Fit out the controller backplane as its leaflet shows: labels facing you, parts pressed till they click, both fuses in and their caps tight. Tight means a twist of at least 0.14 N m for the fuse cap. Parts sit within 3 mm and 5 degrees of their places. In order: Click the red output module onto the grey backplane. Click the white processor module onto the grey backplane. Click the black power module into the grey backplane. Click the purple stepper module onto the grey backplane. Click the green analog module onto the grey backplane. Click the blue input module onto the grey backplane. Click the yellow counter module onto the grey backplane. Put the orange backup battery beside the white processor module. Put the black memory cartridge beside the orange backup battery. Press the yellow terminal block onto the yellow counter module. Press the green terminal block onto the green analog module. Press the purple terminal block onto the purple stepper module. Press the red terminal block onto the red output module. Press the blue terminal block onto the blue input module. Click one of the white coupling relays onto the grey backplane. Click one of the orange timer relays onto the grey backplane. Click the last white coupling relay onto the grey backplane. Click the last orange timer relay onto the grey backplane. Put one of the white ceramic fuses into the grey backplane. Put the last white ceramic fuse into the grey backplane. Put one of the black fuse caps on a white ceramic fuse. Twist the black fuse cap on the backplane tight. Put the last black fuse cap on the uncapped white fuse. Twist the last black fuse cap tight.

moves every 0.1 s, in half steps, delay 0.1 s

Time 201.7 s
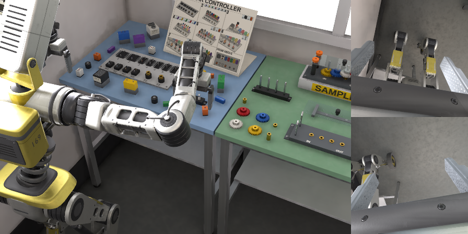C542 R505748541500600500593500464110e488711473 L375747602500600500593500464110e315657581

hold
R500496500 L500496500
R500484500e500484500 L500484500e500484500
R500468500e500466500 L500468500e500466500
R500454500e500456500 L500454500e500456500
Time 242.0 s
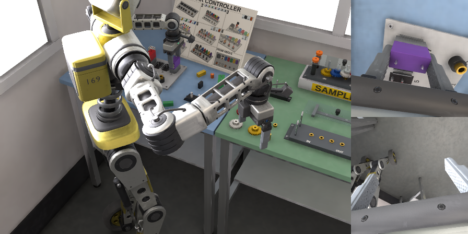C542 R544722475500600500537500407110e484685441 L488795672500600500451500413055e416740676

L499522501
L499520501
L499512501
L499504501
L499500501
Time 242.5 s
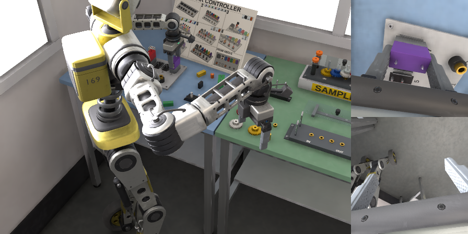C542 R544722475500600500537500407110e484685441 L488795672500600500451500413055e416740676

L499496501
hold
hold
L499496501499500499515
L499496501499500499510
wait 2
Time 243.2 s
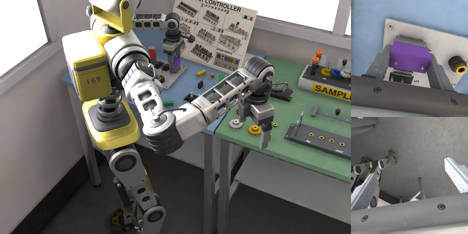C542 R545722476500600500537500407110e484685441 L488795672500600500451500413055e416740676

hold
hold
L501488499500500500500
L506468497
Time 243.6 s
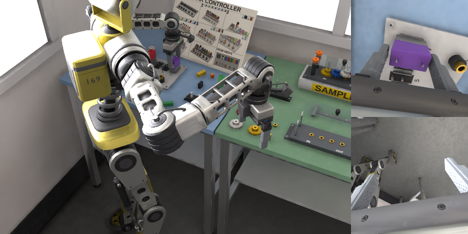C542 R544722476500600500537500407110e484685441 L488795672501600500451500413065e416740677

L516452490500496500508
L531446478500492500500
L554456461500490500500
L577476444500486500500e588526481
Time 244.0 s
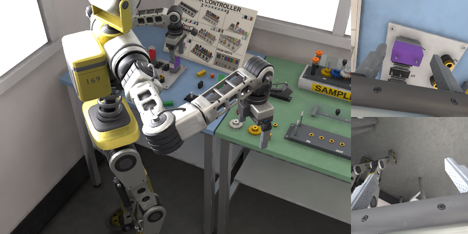C542 R544722476500600500537500407110e484685441 L493785669501600500454500411073e420739677

L591494433500482500500e603514479
L598502428500480500500e609508471
L602504427500480500500e609512454
L602504424500480500500
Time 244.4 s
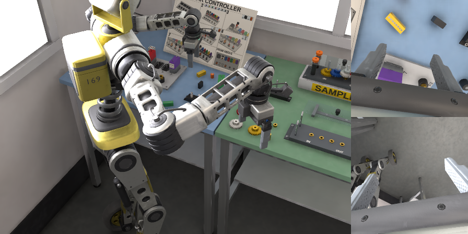C542 R545722476500600500537500407110e484685441 L512783655500600500466500406073e441743673

L598504426500480500500
L591504433500482500500
L577504444499486499500
L555502459500490497500
